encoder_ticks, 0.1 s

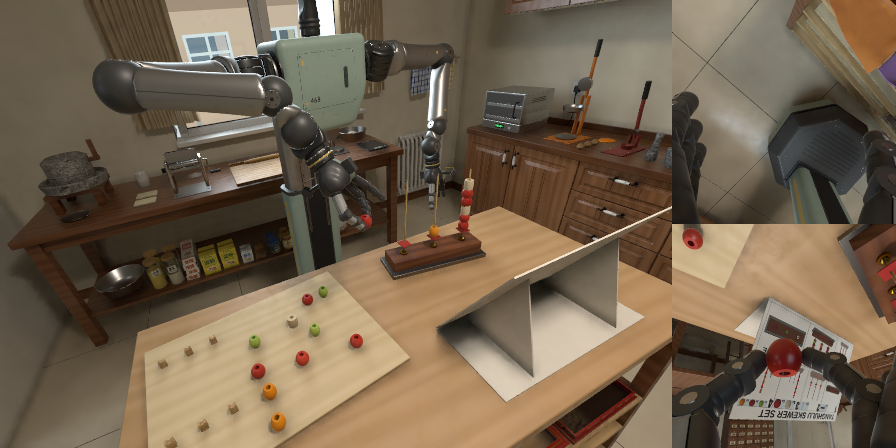R joints 102 63 -108 127 -51 -15 23, 532 -193 1095, 45 31 -84, -58 82 0, 26, tips 0 -22 145, 23 93 137, 0 21 147, -23 88 140. L joints 62 93 -131 122 -12 -30 -146, 207 440 811, 17 2 -99, 49 -87 7, 126, tips 0 76 145, 23 -74 147, 0 -74 147, -23 -74 147. Torso joints 857. Base. Camera 1011 -546 1431, -75 44 -50, 55 83 -9
3208,2768,823,3489,1467,1882,2314,26,0,-22,145,23,93,137,0,21,147,-23,88,140,2749,3108,552,3432,1911,1706,383,126,0,76,145,23,-74,147,0,-74,147,-23,-74,147,857,0,0,2048

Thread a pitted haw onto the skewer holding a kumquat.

3231,2663,860,3504,1396,1852,2488,11,0,-18,144,23,93,138,0,15,145,-23,87,140,2748,3105,550,3429,1914,1706,384,126,0,76,145,23,-74,147,0,-74,147,-23,-74,147,857,0,0,2048
